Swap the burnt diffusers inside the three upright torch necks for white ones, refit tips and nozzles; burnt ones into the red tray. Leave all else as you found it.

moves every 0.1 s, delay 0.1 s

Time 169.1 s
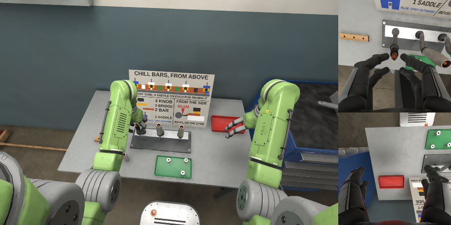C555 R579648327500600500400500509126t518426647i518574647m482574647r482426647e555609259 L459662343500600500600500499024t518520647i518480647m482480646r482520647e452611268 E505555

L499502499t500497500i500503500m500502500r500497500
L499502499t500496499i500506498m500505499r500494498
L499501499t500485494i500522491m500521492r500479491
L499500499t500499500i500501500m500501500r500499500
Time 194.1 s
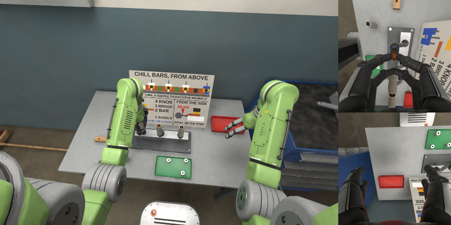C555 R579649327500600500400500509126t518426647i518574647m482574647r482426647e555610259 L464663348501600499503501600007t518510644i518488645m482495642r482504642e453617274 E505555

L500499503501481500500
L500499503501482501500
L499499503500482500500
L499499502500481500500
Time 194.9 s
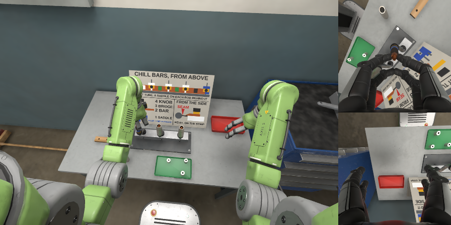C555 R579649327500600500400500509126t518426647i518574647m482574647r482426647e555610259 L463663351501600500448500585007t518510644i518488645m482495642r482504642e453620277 E505555

L498499502500482500500
L498499502500481500500
L498499501500481500500
L498499501500482500500
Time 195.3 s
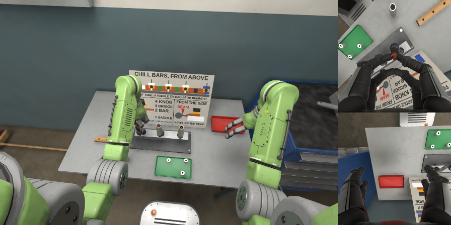C555 R579649327500600500400500509126t518426647i518574647m482574647r482426647e555610259 L462663352501600500425501567007t518510644i518488644m482495642r482504642e453621278 E505555

L498499501500481500500
L498499501500481500500
L498499500500481500500
L498499500500481501500
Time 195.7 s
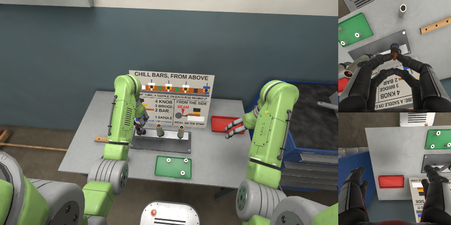C555 R579649327500600500400500509126t518426647i518574647m482574647r482426647e555610259 L461663353501600500410501543007t518510644i518488644m482495642r482504642e453622279 E505555

L498499500500481500500
L498499499500481500500
L498499499500481500500
L498499499500481500500
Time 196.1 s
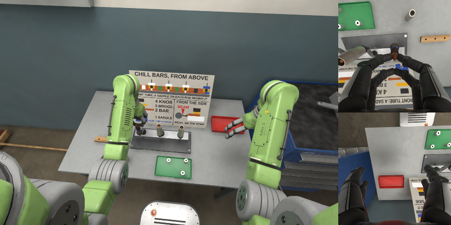C555 R580649327500600500400500509126t518426647i518574647m482574647r482426647e555610259 L460663353500600500401500515007t518511644i518488644m482495642r482504642e453624279 E505555

L498499499500481500500
L498499499500481500500
L497499499500481500500e499498500
L497499498500481500500e499495499
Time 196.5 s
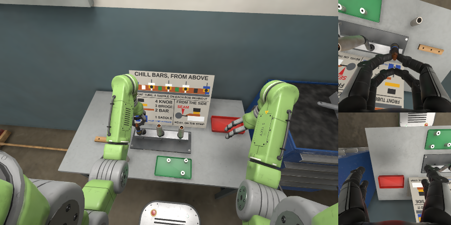C555 R579649327500600500400500509126t518426647i518574647m482574647r482426647e555610259 L458663354500600501401500486007t518511644i518488644m482495642r482504642e453625280 E505555

L497499498500481500500e499497499
L497500498500481500500
L497500498500481500500
L497499498500481500500
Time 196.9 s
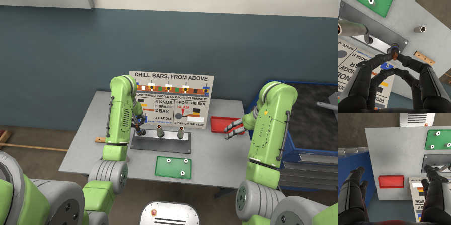C555 R579650327500600500400500509126t518426647i518574647m482574647r482426647e555611259 L457664353500600500409500458007t518511644i518488644m482495642r482504642e452625279 E505555

L498499498500481500500
L498498497500481500500
L498498497500481500500
L498499497500481500500
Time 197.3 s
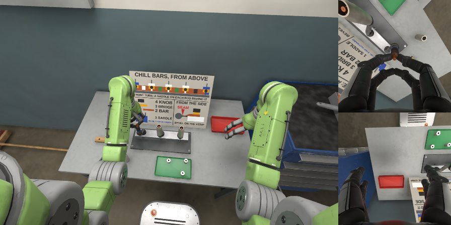C555 R579650327500600500400500509126t518426647i518574647m482574647r482426647e555611259 L456664352500600500425500434007t518510644i518488644m482495642r482504642e452627279 E505555

L498500497500481500500
L498500496500481500500
L499498496500481500500i499540471
L500499497500481500500
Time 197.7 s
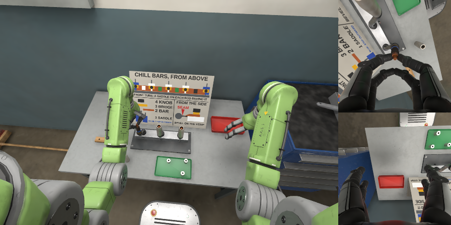C555 R579650327500600500400500509126t518426647i518574647m482574647r482426647e555611259 L454664351500600500447500415006t518511645i518489644m482495642r482504642e451628278 E505555

L499499497500481500500
L499499496500482500500t501472483i499538474m500531478r500469477
L499499495500481500500t501478488i499531482m500525485r500475485
L499500495500481500500t500484493i499523489m500517492r500483492
